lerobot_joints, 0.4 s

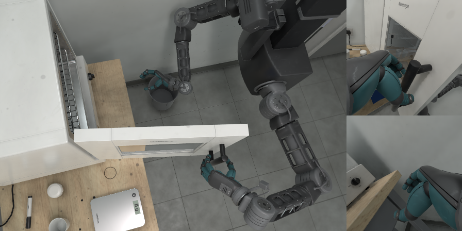R joints 53 16 -102 95 -21 -111 -173, 538 -47 867, 94 17 -29, 20 -98 9, 56, tips 15 11 124, 20 82 125, 4 82 125, -12 83 122. L joints 87 106 -58 101 147 -86 10, 338 440 1287, -20 -73 -66, -97 26 0, 53, tips 15 -13 124, 21 -81 125, 4 -81 126, -13 -81 121. Torso joints 339. Base. Camera 608 504 2235, -14 -25 -96, -98 15 10
{"right_j1.pos": 53.2, "right_j2.pos": 16.3, "right_j3.pos": -101.6, "right_j4.pos": 94.6, "right_j5.pos": -20.6, "right_j6.pos": -110.7, "right_j7.pos": -172.7, "right_grip.pos": 58, "right_thumb_x.pos": 15.0, "right_thumb_y.pos": 11.4, "right_thumb_z.pos": 124.2, "right_index_x.pos": 20.4, "right_index_y.pos": 82.4, "right_index_z.pos": 124.9, "right_middle_x.pos": 3.6, "right_middle_y.pos": 82.2, "right_middle_z.pos": 125.0, "right_ring_x.pos": -12.2, "right_ring_y.pos": 82.6, "right_ring_z.pos": 121.7, "left_j1.pos": 87.4, "left_j2.pos": 106.4, "left_j3.pos": -58.1, "left_j4.pos": 100.6, "left_j5.pos": 146.8, "left_j6.pos": -85.7, "left_j7.pos": 10.0, "left_grip.pos": 55, "left_thumb_x.pos": 14.7, "left_thumb_y.pos": -13.2, "left_thumb_z.pos": 124.0, "left_index_x.pos": 21.2, "left_index_y.pos": -80.7, "left_index_z.pos": 125.2, "left_middle_x.pos": 4.2, "left_middle_y.pos": -80.9, "left_middle_z.pos": 125.5, "left_ring_x.pos": -12.7, "left_ring_y.pos": -81.4, "left_ring_z.pos": 121.2, "t1.pos": 339.3, "forward.pos": 0.0, "left.pos": 0.0, "turn_left.pos": 0.0}

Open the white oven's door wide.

{"right_j1.pos": 53.2, "right_j2.pos": 16.2, "right_j3.pos": -101.5, "right_j4.pos": 94.6, "right_j5.pos": -20.6, "right_j6.pos": -110.7, "right_j7.pos": -172.7, "right_grip.pos": 58, "right_thumb_x.pos": 15.5, "right_thumb_y.pos": 11.6, "right_thumb_z.pos": 124.3, "right_index_x.pos": 20.4, "right_index_y.pos": 82.4, "right_index_z.pos": 124.8, "right_middle_x.pos": 4.4, "right_middle_y.pos": 82.9, "right_middle_z.pos": 124.9, "right_ring_x.pos": -12.2, "right_ring_y.pos": 83.3, "right_ring_z.pos": 121.8, "left_j1.pos": 86.6, "left_j2.pos": 100.7, "left_j3.pos": -55.0, "left_j4.pos": 88.4, "left_j5.pos": 144.0, "left_j6.pos": -93.2, "left_j7.pos": 7.8, "left_grip.pos": 63, "left_thumb_x.pos": 14.6, "left_thumb_y.pos": -9.0, "left_thumb_z.pos": 124.1, "left_index_x.pos": 21.1, "left_index_y.pos": -84.7, "left_index_z.pos": 125.2, "left_middle_x.pos": 4.3, "left_middle_y.pos": -84.8, "left_middle_z.pos": 125.4, "left_ring_x.pos": -12.7, "left_ring_y.pos": -85.2, "left_ring_z.pos": 121.2, "t1.pos": 339.3, "forward.pos": 0.1, "left.pos": 0.0, "turn_left.pos": 0.0}
